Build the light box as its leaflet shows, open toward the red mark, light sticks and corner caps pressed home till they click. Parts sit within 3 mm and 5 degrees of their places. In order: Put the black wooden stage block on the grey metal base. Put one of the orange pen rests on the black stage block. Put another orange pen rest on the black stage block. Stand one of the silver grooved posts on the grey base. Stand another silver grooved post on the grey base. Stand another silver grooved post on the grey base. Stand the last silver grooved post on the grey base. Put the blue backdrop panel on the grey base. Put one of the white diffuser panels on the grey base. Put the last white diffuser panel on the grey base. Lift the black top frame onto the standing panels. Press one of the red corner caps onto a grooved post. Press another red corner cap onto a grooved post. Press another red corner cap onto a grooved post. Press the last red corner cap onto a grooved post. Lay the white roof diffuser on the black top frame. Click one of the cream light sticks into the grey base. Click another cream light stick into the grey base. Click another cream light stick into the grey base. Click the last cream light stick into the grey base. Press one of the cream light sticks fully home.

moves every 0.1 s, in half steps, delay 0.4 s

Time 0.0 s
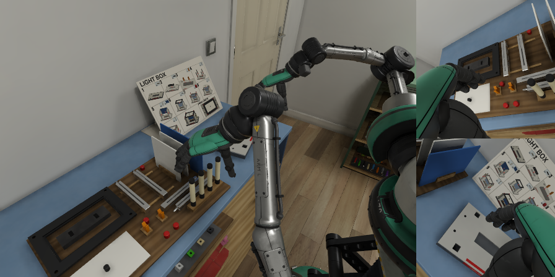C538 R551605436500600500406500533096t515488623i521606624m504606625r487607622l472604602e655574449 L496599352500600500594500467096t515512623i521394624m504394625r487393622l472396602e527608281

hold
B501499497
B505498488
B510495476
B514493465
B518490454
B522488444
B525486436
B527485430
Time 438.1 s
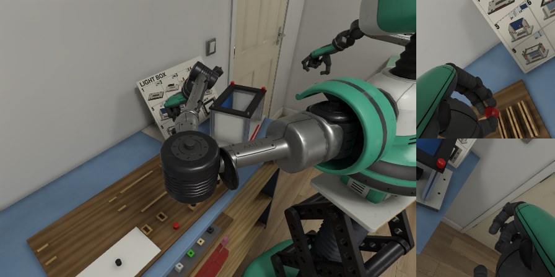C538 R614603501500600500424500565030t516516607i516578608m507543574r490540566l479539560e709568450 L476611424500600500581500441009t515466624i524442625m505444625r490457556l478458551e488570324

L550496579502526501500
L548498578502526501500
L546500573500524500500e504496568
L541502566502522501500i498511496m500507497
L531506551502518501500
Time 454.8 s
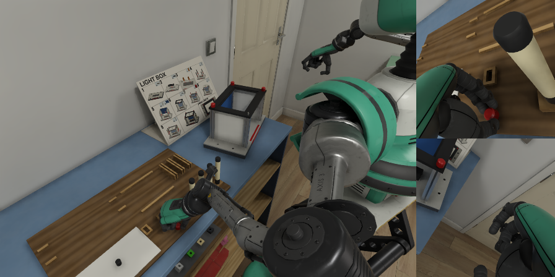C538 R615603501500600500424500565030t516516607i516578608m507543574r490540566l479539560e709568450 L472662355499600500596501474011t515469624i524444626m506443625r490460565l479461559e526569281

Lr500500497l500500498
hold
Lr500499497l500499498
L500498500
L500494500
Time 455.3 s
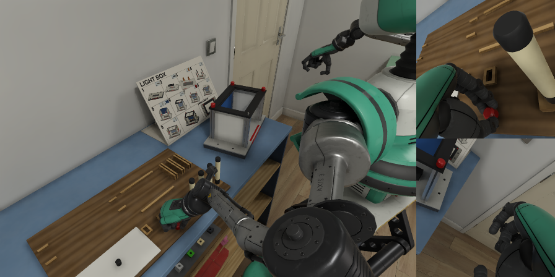C538 R615603501500600500424500565030t516516607i516578608m507543574r490540566l479539560e709568450 L472662355499600500596501474008t515467624i525445626m507443625r490460561l479460555e526569281

L500486500r500499498l500499498
L500480500
L498476499
L492470506r499498499
L482464518501502498500
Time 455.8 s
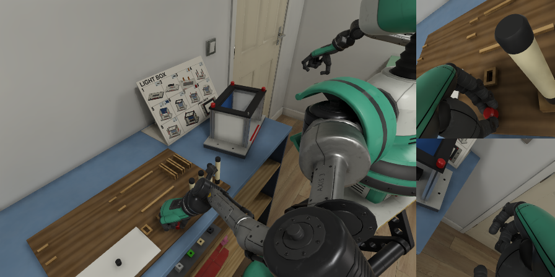C538 R614603501500600500424500565030t516516607i516578608m507543574r490540566l479539560e709568450 L472661355499600500596501473008t515467624i525445626m507443626r490459557l479459552e526569281

L468456532501504498500e478496510
L453450547500506500500
L447446554500506500500
L447444554500506500500
L452444553499506502500
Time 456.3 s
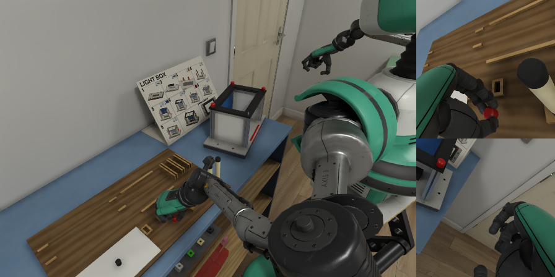C538 R615603501500600500424500565030t516516607i516578608m507543574r490540566l479539560e709568450 L470653357500600501596500473008t515467624i525445626m507443625r490457556l478458551e527565281

L456446554499506502500
L471448556500508500500e461512528
L495448561500512500500
L521450566501514502500
L541458568500514500500
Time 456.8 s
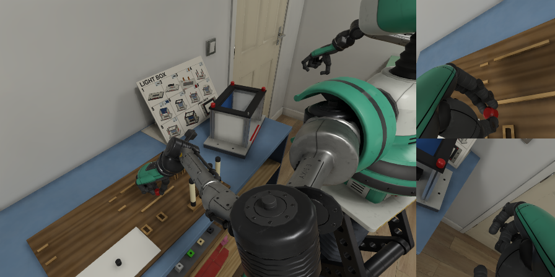C538 R614603501500600500424500565030t516516607i516578608m507543574r490540566l479539560e709568450 L456638371500600500594500467008t515467624i525445626m507443625r490457556l478458551e516565287

L551460569500516500500
L555460570500516500500
L556462568500516500500
L554464565500516500500
L554464565500516500500
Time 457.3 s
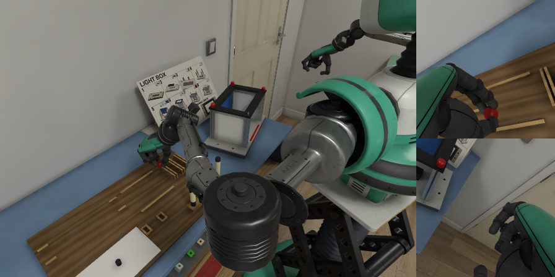C538 R615603501500600500424500565030t516516607i516578608m507543574r490540566l479539560e709567450 L460626388500600500590500457008t515467624i525445626m507443625r490457556l478458551e507567295

L555460570500516500500
L556460572500516500500
L557464570501516498500
L560472565501516498500
L567480557500518500500
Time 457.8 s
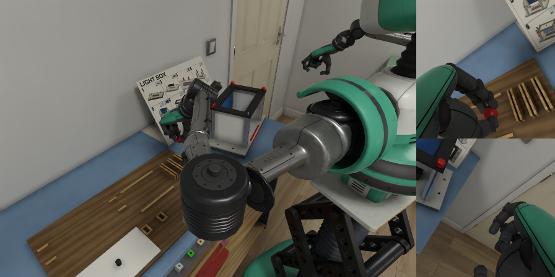C538 R614603501500600500424500565030t516516607i516578608m507543574r490540566l479539560e709567450 L475616406499600500583501444008t515467624i525445626m507443625r490457556l478458551e498568305

L574490548500520500500
L577498543500520500500
L578500541502520501500
L580500541501520498500e486494563
L583500544501520498500
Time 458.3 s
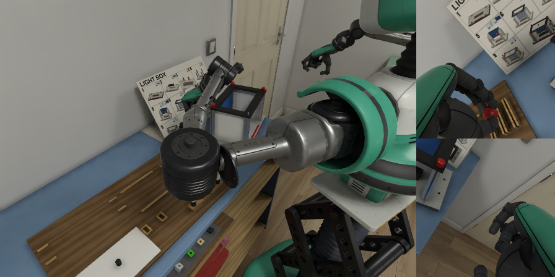C538 R614603501500600500424500565030t516516607i516578608m507543574r490540566l479539560e709567450 L491608424500600500573500431008t515467624i525445626m507443625r490457556l478458551e489568322

L582500546500520500500
L582502546500522500500
L580500548500520500500
L577498543502518501500e505494578
L571500537502518499500
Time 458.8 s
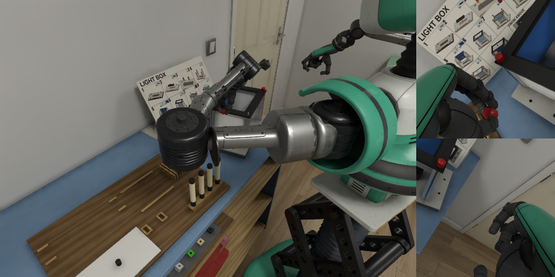C538 R614603501500600500424500565030t516516607i516578608m507543574r490540566l479539560e709568450 L513608435500600500559500419008t515467624i525445626m507444625r490457556l478458551e485568339

L552508527501514498500
L530516517t503481493m498510494
L514522508500502500500
L506522502
L500516500
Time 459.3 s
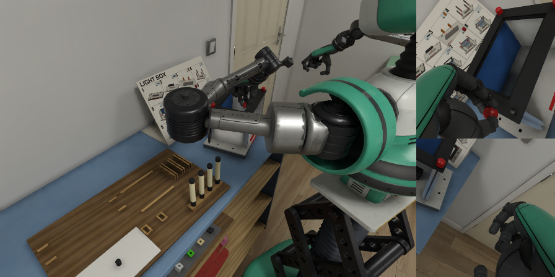C538 R615603501500600500424500565030t516516607i516578608m507543574r490540566l479539560e709568450 L534609446500600501544501410008t515467624i525445626m507444625r490457556l478458551e485568360

L498508499
hold
hold
hold
Lt501482494i497511496m501509496
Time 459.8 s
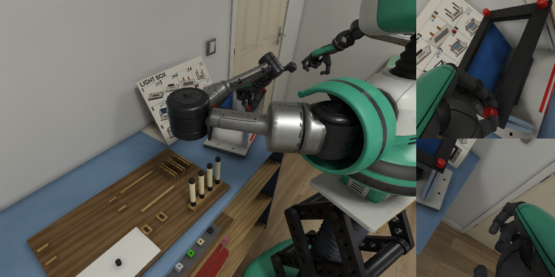C538 R614603501500600500424500565030t516516607i516578608m507543574r490540566l479539560e709568450 L536613448500600500542500409007t516466624i525445626m505444624r490457556l478458551e486570365

L498502499
L500504500
L500504500
L500504500
L500504500
L500504500
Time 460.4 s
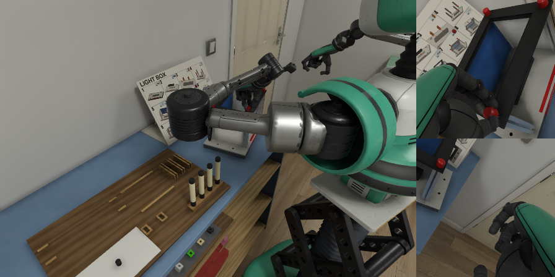C538 R615603501500600500424500565030t516516607i516578608m507543574r490540566l479539560e709568450 L536614448500600500542500409008t516467624i525445626m507444625r490457556l478458551e486570364

hold
hold
L501500498
hold
hold
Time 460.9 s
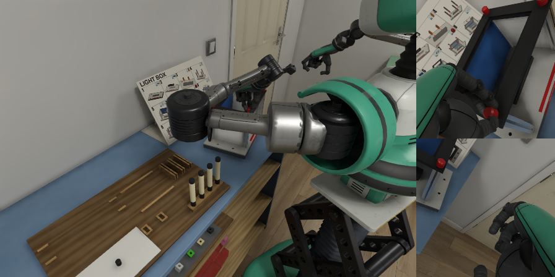C538 R615603501500600500424500565030t516516607i516578608m507543574r490540566l479539560e709568450 L536615448500600500542500409008t516467624i525445626m507444625r490457556l478458551e486571364

hold
L498500499
L498502499
L498502499
L500504500
L500506500
L500506500
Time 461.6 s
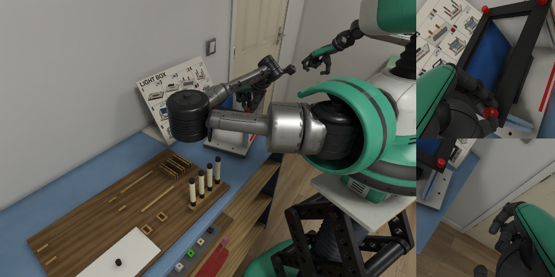C538 R615603501500600500424500565030t516516607i516578608m507543574r490540566l479539560e709568450 L536615448500600500542500409008t516467624i525445626m507444625r490457556l478458551e486571364

L500504500
L500504500
L502504501
hold
L500500500
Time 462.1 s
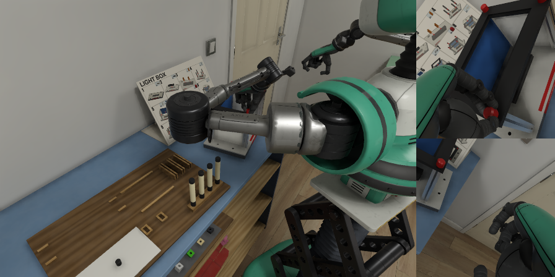C538 R615603501500600500424500565030t516516607i516578608m507543574r490540566l479539560e709568450 L536617448500600500542500409008t516467624i525445626m507444625r490457556l478458551e486571364

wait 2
Lt500481493m499509496
L500502500
L500504500
L500504500
L500506500
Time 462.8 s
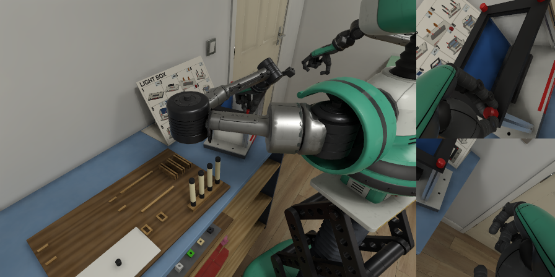C538 R615603501500600500424500565030t516516607i516578608m507543574r490540566l479539560e709568450 L536617448500600500542500409008t516467624i525445626m507444625r490457556l478458551e486572364

L500506500
L501508498t503481494m499510495
L499510498
hold
L501510498
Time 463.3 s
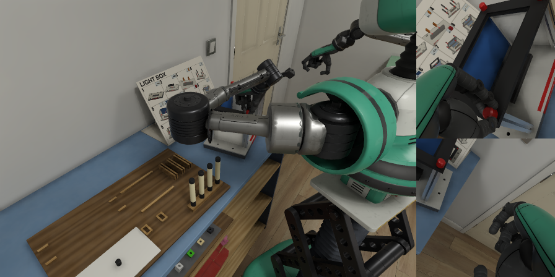C538 R615603501500600500424500565030t516516607i516578608m507543574r490540566l479539560e709568450 L536618448500600501542501409007t514467624i525446626m507443625r490457556l478458551e486572364

hold
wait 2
L499510498t504481493
L499508498
L499506498
L498504499
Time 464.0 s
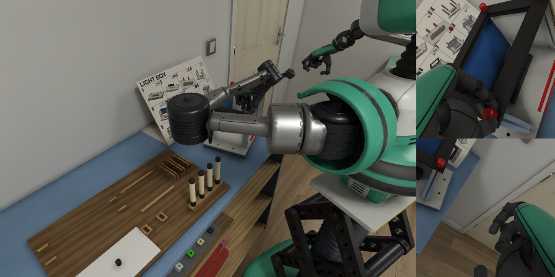C538 R615603501500600500424500565030t516516607i516578608m507543574r490540566l479539560e709568450 L536619448500600501542501409007t514467624i524446625m507444625r490457556l478458551e486573364

L498500499
L501498498
L501496498
hold
L500496500
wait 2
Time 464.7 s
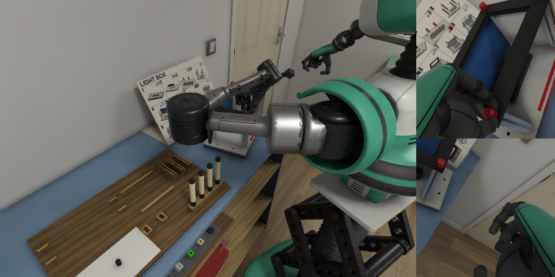C538 R615603501500600500424500565030t516516607i516578608m507543574r490540566l479539560e709568450 L536618448500600500542501409008t515467624i524446626m507444625r490457556l478458551e486572364

hold
L502498501t504480493
L501502498
L501504498
L501504498
L500506500
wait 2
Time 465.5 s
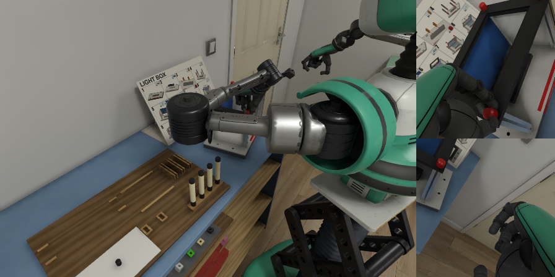C538 R614603501500600500424500565030t516516607i516578608m507543574r490540566l479539560e709568450 L536618448500600501542501409008t515467624i525446626m507444625r490457556l478458551e486572364

Lt503485496i497508497m499507497
Lt501495499i499503499m500502499
Lt500501500i500499500m500499500
Lm500498500
Lt500501500i500498500m500498500
Lt501502500i500497500m500498500
Lt501505500i501491500m500493500r500501501l500501501
Lt501511500i501485500m500486500r500501502
Lt500507500i501481500m500485500r500502506l500501504
Lt500502500i500483500m500488500r500501504
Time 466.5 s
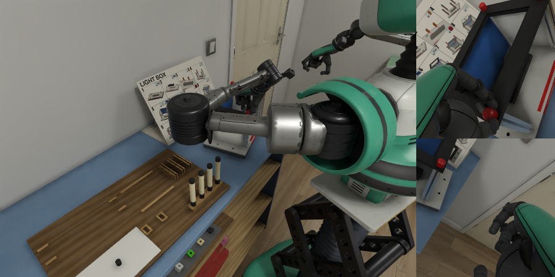C538 R615603501500600500424500565030t516516607i516578608m507543574r490540566l479539560e709568450 L536619448500600501542501409011t514470624i524445625m506442625r490457556l478458551e486573364

Li498488500m500493500r500501506l501501506
Lt500498500r500501505
Li498498500m500499501l501501504
Li499501501m500501501r500500502
Li501505501m500502501
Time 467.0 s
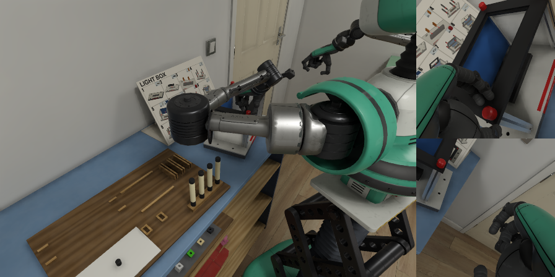C538 R615603501500600500424500565030t516516607i516578608m507543574r490540566l479539560e709568450 L536619448500600501542501409037t515479624i525427624m506427624r490459560l478460554e486573364

Li501507501m500502501
Li501506500m500502501
Li501506499m500502501
Li500506499
Li500506499m500501501
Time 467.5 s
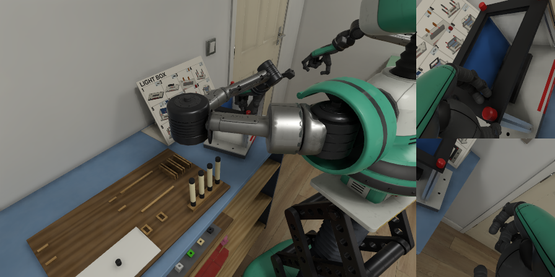C538 R615603501500600500424500565030t516516607i516578608m507543574r490540566l479539560e709568450 L536619448500600501542501409037t515477624i523423625m506426625r490460566l479461560e486573364

Li500503500
L501504496t500494499i500504499m500502500r500500499l500500499
Lt500490498i499505499m500504499r500500497l500500497
Lt500501500i500503499m499500500r500500501l500500501
Lt499504501i500504500l500500501
Lr500500502
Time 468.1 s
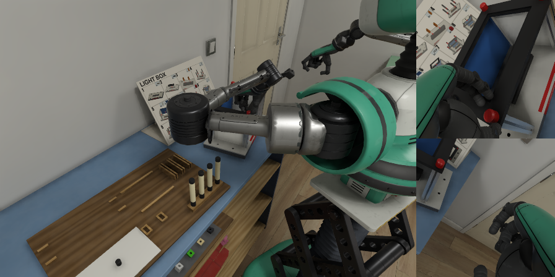C538 R615603501500600500424500565030t516516607i516578608m507543574r490540566l479539560e709568450 L536619449499600501542501409033t515476624i524427626m507430625r490460566l479461560e486573364

Lt499504501i500505500m500497502
L502502499t500503500
L503498497m501497502
L501490496t500500499i500505499m501496502e499488498
L501482498t500499500i500506499
L500472500i500501499m500500499
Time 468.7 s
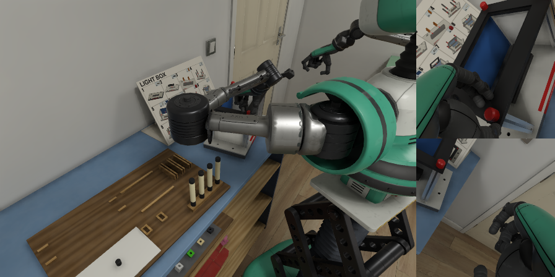C538 R614603501500600500424500565030t516516607i516578608m507543574r490540566l479539560e709568450 L536619448499600501542501409033t515477625i523428626m506431625r490460566l479461559e486573364

L499468502t500499500i500498500
L494468498i500497500m500502499
L486470492m500501500
L465480477500496500500
L441488465500494500500
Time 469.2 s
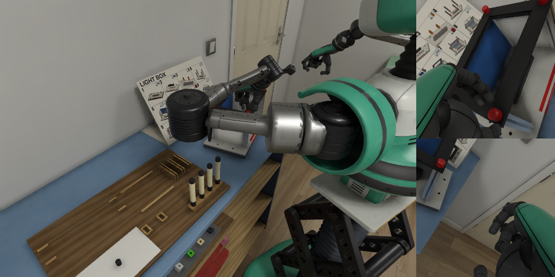C538 R615603501500600500424500565030t516516607i516578608m507543574r490540566l479539560e709568450 L536614448500600500542501409032t515478625i523432625m507428626r490460566l479461559e486570364

L424490453500492500500
L416490451500492500500
L414492451500492500500
L414494451500492500500
L412494450500490500500
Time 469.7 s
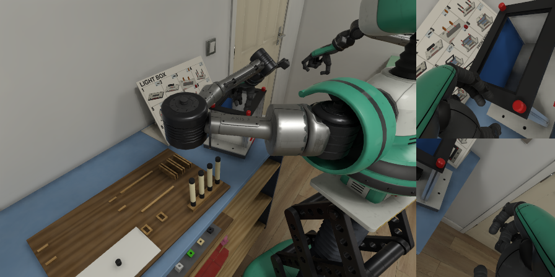C538 R615603501500600500424500565030t516516607i516578608m507543574r490540566l479539560e709568450 L527609443500600501545501411032t515477624i523430625m507430625r490460566l479461559e484569355

L411494448500490500500
L413496446498492499500
L416498445498492499500
L421504440
L429512434499500502500i500499500
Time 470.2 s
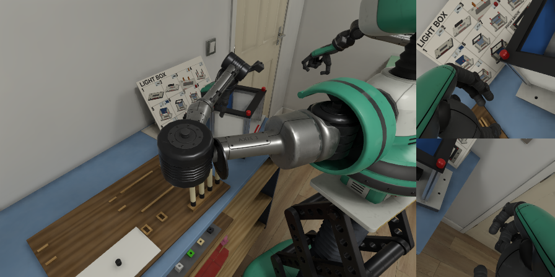C538 R615603501500600500424500565030t516516607i516578608m507543574r490540566l479539560e709568450 L503607429500600501552501415032t515477624i523430625m507430625r490460566l479461559e486569330

L437518424499504502500i500500501
L441522416500508500500i500499500m500501500e555504422
L445522416500508500500t500499500i500501500
L448524421500508500500
L448530419500508500500
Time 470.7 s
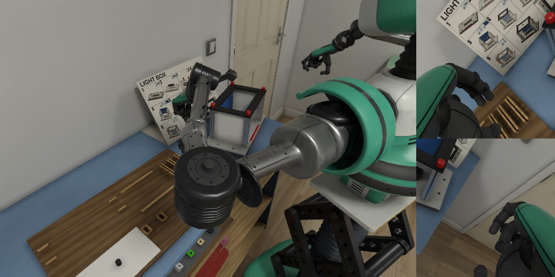C538 R614603501500600500424500565030t516516607i516578608m507543574r490540566l479539560e709568450 L482608413500600500555500416032t515477624i523429625m507430625r490460566l479461559e495568309

L446526420500508500500
L446526420500508500500i500501500e540508468
L446526420500508500500
L448526419500508500500
L448528419500508500500m500501500
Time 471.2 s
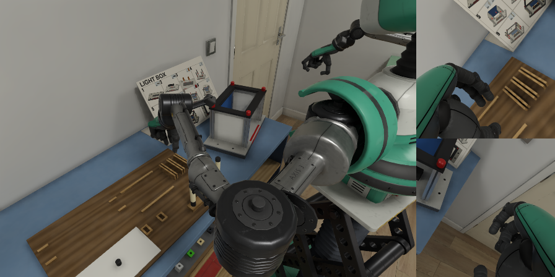C538 R615603501500600500424500565030t516516607i516578608m507543574r490540566l479539560e709568450 L467615391500600501548501412031t515476624i524430625m507431625r490460566l479461559e509568292

L449528423500508500500t500499500e515518492
L449526425498510501500
L449524425498510501500
L447522423500508500500
L453528424500506500500i500501500
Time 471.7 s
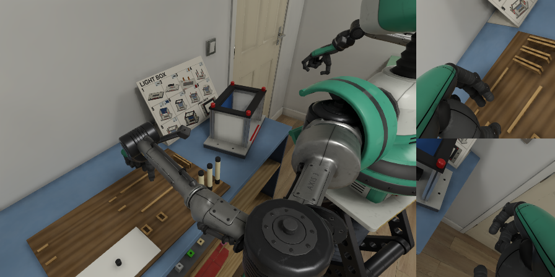C538 R615603501500600500424500565030t516516607i516578608m507543574r490540566l479539560e709568450 L453622369500600501542501409030t515476624i523431625m507431625r490460566l479461559e518570286

L461532426499506502500
L475536435
L489538445
L496540449498500499500
L498542449
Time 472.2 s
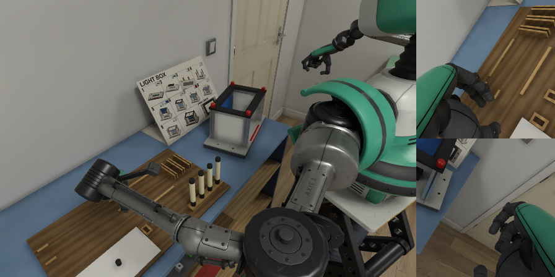C538 R614603501500600500424500565030t516516607i516578608m507543574r490540566l479539560e709568450 L439630349500600501535501406029t515475624i523432625m506432625r490460566l479461559e518575286

L499544452
L501544454
L500542465
L498538477
L499534489
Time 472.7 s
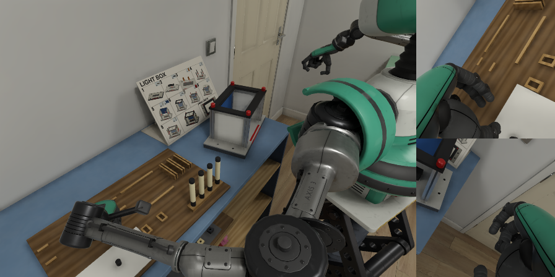C538 R615603501500600500424500565030t516516607i516578608m507543574r490540566l479539560e709568450 L437641334500600500534500406029t515475624i523432625m506432625r490460566l479461559e520578285

L501532498
L500528500
L500524500
L500516500
hold
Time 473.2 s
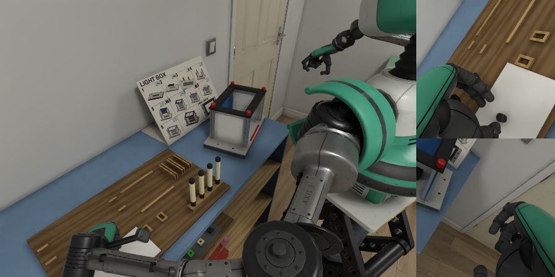C538 R614603501500600500424500565030t516516607i516578608m507543574r490540566l479539560e709568450 L436651327500600500534500406029t515475624i523432625m506432625r490460566l479461559e520581286

hold
L502500501
hold
L500500500
hold
L498502499
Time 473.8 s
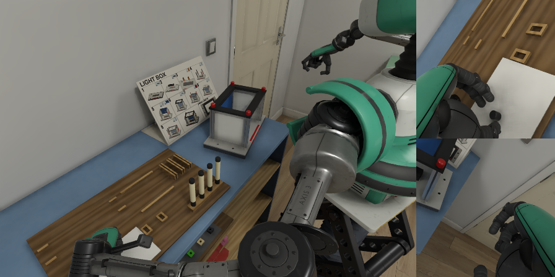C538 R614603501500600500424500565030t516516607i516578608m507543574r490540566l479539560e709568450 L436656327500600500534500406029t515475624i523432625m506432625r490460566l479461559e519583286

L498504499
L498506501
L496510501
L496512501
L498510501
L499510502
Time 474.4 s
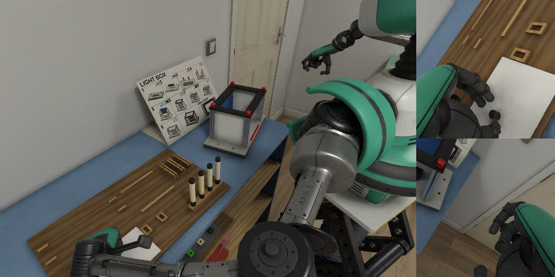C538 R614603501500600500424500565030t516516607i516578608m507543574r490540566l479539560e709568450 L436656327500600500534500406029t515475624i523432625m506432625r490460566l479461559e519583287

L500510500
L498506499
L498504499
hold
hold
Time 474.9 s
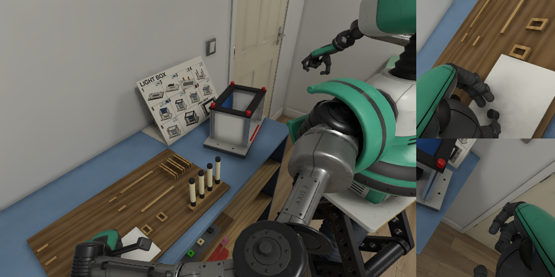C538 R614603501500600500424500565030t516516607i516578608m507543574r490540566l479539560e709568450 L436659328500600500534500406029t515475624i523432625m506432625r490460566l479461559e518584288

hold
Lt500495500i500505500m500505500
hold
Lt500495500i500505500m500506500
Lt500496500i500505500m500506500
Lt500496500i500505500m500506500
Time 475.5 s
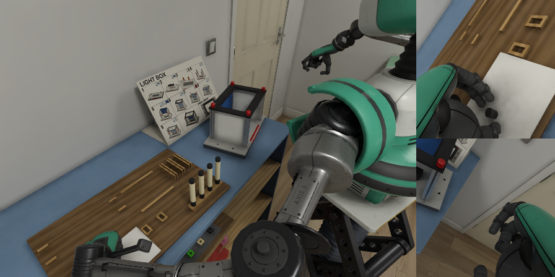C538 R615603501500600500424500565030t516516607i516578608m507543574r490540566l479539560e709568450 L435660327500600500534500406028t515475624i523432625m506432625r490460566l479461559e517585288

Lt500496500i500505500m500506500
Lt500496500i500505500m500506500
Lt499500500i500505500m500503500
Lt500501500i500506500m500500499
Lt500493498i499502499m499504498r500500499
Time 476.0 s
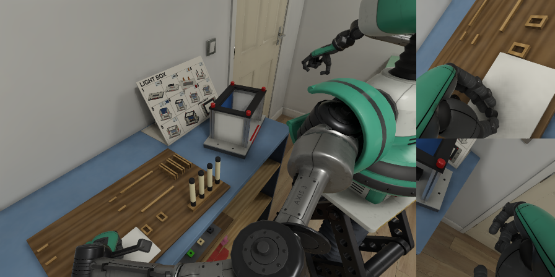C538 R614603501500600500424500565030t516516607i516578608m507543574r490540566l479539560e709568450 L435660327500600500534500406011t515467624i524441625m507442626r490460566l479461559e517585288

Lt501483495i499505497m499508496r500500497l500499498
Lt502481494i498505497m499509496l501500497
Li499507497r500500497l501499497
Li498507497r500500497l501499498
Lr500500497l500500498
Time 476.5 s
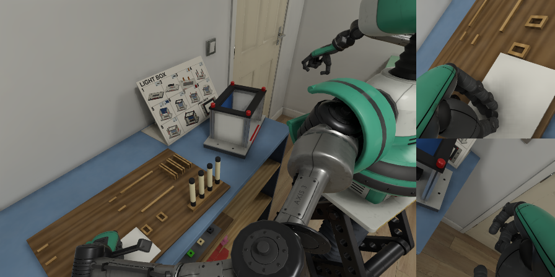C538 R615603501500600500424500565030t516516607i516578608m507543574r490540566l479539560e709568450 L435660327500600500534500406007t515467624i524445626m506445625r490460566l479461559e517585288

L500498500r500500497l500500498
L500494500
L500490500r500499497l500499498
L500488500
L502486501
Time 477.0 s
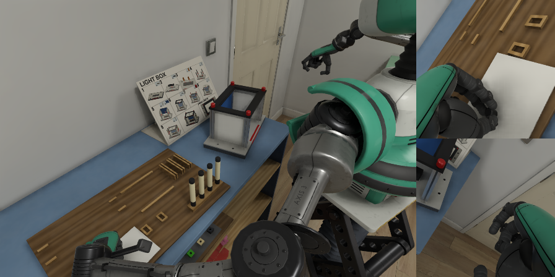C538 R614603501500600500424500565030t516516607i516578608m507543574r490540566l479539560e709568450 L435660327500600500534500406005t515465624i523445625m506445625r490460561l479460555e517585288

L502486501t500485494i499508497r500499498l500499498
L500486500t501482494i498509497m500509496
L501486498t501480492i498510496m500510495r500499499
L501490498t501478492i498511496m500512495r500499499
L500494500i498511495
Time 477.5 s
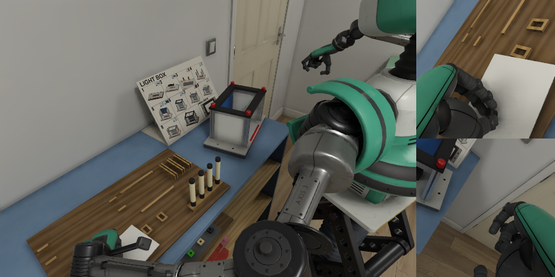C538 R614603501500600500424500565030t516516607i516578608m507543574r490540566l479539560e709568450 L435658327500600500534500406005t516465624i523445625m506445625r490459558l479459552e518584287

L500496500m499512494
hold
hold
L500498500
L498496501
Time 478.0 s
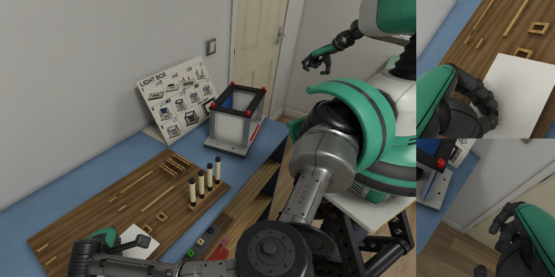C538 R614603501500600500424500565030t516516607i516578608m507543574r490540566l479539560e709568450 L435656327500600500534500406004t516464624i524445625m507445626r490457556l478458551e518583287

L495490505
L493486509
L490484512
L487482517
L485484525
L485488531
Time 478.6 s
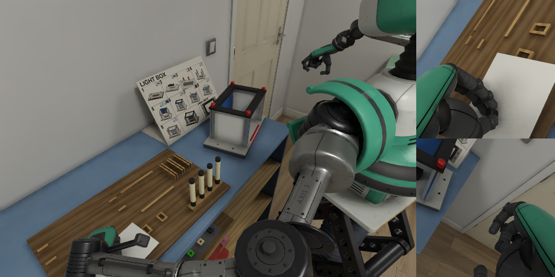C538 R614603501500600500424500565030t516516607i516578608m507543574r490540566l479539560e709568450 L435655328500600500534500406004t516464624i524445625m507445626r490457556l478458551e518583287

L482490534
L482490534
L482490532
L486490527
L491494516
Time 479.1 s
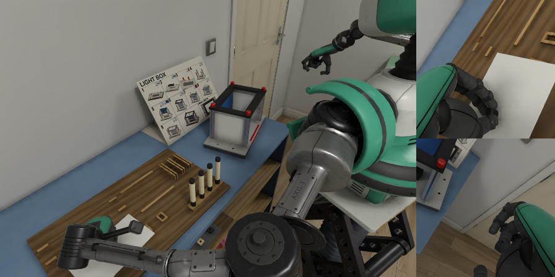C538 R614603501500600500424500565030t516516607i516578608m507543574r490540566l479539560e709568450 L431651333500600500534500406004t516464624i524445625m507445626r490457556l478458551e514581289

L496496507
L499498502
hold
hold
hold
